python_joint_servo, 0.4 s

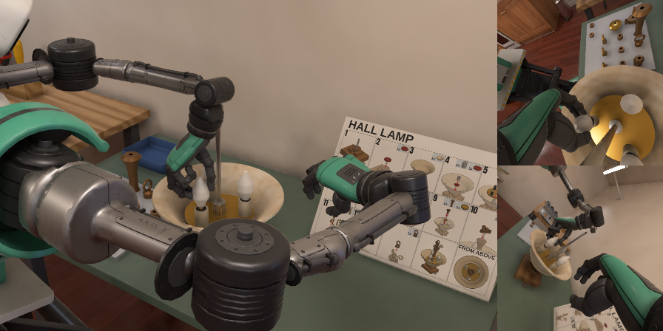R joints 83 83 -82 86 160 -69 -108, 490 -340 992, 34 47 -81, 0 87 50, 28, tips 15 25 124, 24 68 125, 6 69 125, -10 40 66, -21 39 60. L joints 96 3 -90 78 99 -105 -148, 433 -70 927, 22 -23 -95, 67 -67 31, 29, tips 15 -22 124, 24 -65 125, 7 -67 125, -10 -43 56, -22 -42 51. Torso joints 237. Base. Camera -200 -813 1504, 64 61 -47, 69 -72 1
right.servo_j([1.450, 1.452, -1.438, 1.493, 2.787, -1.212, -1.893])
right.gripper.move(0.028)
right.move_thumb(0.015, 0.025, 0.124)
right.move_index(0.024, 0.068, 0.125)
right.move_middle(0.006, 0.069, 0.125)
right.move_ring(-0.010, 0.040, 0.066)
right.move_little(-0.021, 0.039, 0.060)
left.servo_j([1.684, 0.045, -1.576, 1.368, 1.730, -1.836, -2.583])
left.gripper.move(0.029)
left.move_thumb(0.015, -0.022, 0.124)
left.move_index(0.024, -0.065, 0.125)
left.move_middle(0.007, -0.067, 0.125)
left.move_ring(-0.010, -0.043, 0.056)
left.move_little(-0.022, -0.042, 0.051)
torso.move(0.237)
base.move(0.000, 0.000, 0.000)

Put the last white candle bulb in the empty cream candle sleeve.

right.servo_j([1.450, 1.450, -1.438, 1.488, 2.788, -1.214, -1.894])
right.move_index(0.024, 0.067, 0.125)
left.servo_j([1.679, 0.050, -1.573, 1.378, 1.718, -1.809, -2.539])
left.move_thumb(0.015, -0.021, 0.124)
left.move_index(0.024, -0.066, 0.125)
left.move_middle(0.007, -0.067, 0.126)
left.move_ring(-0.011, -0.043, 0.056)
